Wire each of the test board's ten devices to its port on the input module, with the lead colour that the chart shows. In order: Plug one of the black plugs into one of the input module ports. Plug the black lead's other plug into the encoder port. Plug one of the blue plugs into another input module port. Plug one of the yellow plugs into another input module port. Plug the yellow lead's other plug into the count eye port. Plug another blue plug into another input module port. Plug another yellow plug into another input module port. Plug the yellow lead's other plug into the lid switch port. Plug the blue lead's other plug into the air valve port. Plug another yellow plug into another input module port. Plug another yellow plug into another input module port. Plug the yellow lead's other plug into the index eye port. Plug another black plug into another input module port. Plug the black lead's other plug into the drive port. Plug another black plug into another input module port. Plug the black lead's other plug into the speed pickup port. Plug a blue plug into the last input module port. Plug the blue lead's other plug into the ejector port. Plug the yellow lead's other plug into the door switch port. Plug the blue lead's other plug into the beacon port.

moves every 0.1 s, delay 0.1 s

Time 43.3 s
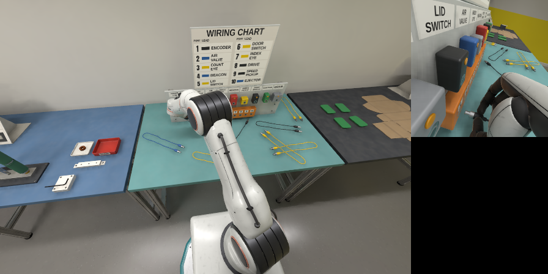C549 R500678433499593537600500504001t525550655i526580657m509564588r485562579l468560572e507565325 E492549

hold
hold
hold
hold
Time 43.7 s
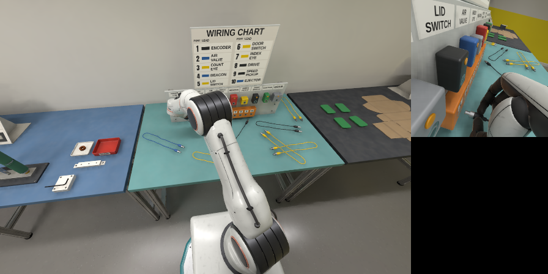C549 R500678433499593537600500504001t525550655i526580657m509564588r485562579l468560572e507565325 E492549

hold
hold
hold
hold
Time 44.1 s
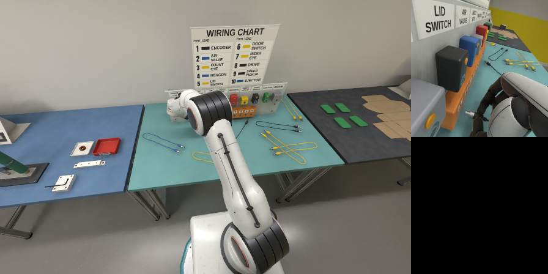C549 R500678433499593537600500504001t525550655i526580657m509564588r485562579l468560572e507565325 E492549

hold
hold
hold
hold
